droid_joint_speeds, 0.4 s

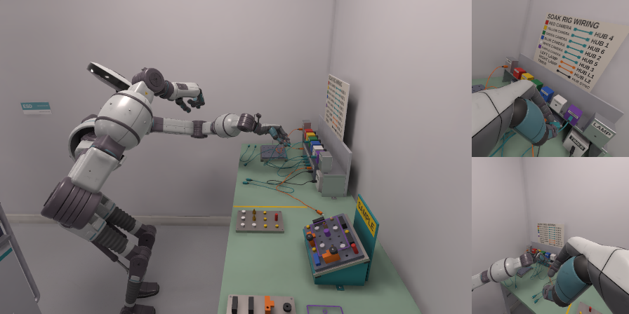R joints 113 80 -34 133 105 -66 61, 495 -204 524, 11 62 -78, 96 15 25, 9, tips 21 37 153, 23 79 155, 9 54 92. L joints 97 32 -60 95 22 -68 118, 968 66 233, 57 -55 -61, -72 -70 -4, 0, tips 22 -43 153, 24 -71 155, 9 -56 78. Torso joints 392. Base. Camera 579 -1358 786, 7 92 -40, 100 -9 -4

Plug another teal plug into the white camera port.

[0.00, 0.00, 0.00, 0.00, 0.00, 0.00, 0.00, 0.92, 0.000, 0.000, 0.000, 0.000, 0.000, 0.000, 0.000, 0.000, 0.000, 0.01, -0.20, -0.04, -0.22, -0.38, -0.46, 0.48, 1.00, 0.000, 0.000, 0.000, 0.000, 0.000, 0.000, 0.000, 0.000, 0.000, 0.001, 0.000, 0.000, 0.000]
